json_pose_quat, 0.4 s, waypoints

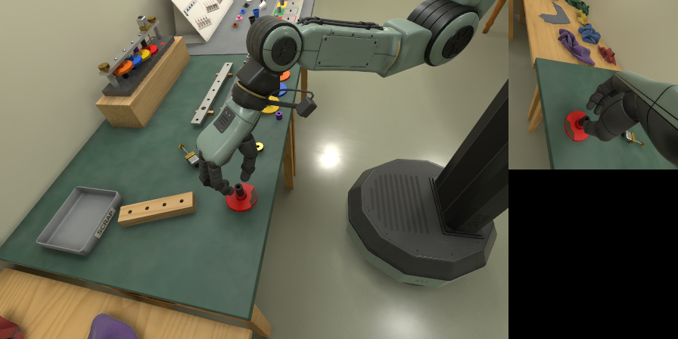R 610 386 892, 3 4 -100, 72 69 5, 23, tips 20 36 148, 30 78 150, 8 78 149, -14 48 80. Base. Camera 450 665 1310, 24 -58 -78, -97 -20 -15
{"arm": {"position": [0.610, 0.386, 0.892], "rotation": [0.007, 0.393, 0.919, 0.022], "gripper": 0.023, "thumb": [0.020, 0.036, 0.148], "index": [0.030, 0.078, 0.150], "middle": [0.008, 0.078, 0.149], "ring": [-0.014, 0.048, 0.080]}, "base": [0.000, 0.000, 0.000]}

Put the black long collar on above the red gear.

{"arm": {"position": [0.609, 0.386, 0.890], "rotation": [0.007, 0.393, 0.919, 0.023], "gripper": 0.025, "thumb": [0.020, 0.035, 0.149], "index": [0.031, 0.078, 0.150], "middle": [0.008, 0.078, 0.150], "ring": [-0.014, 0.048, 0.081]}}
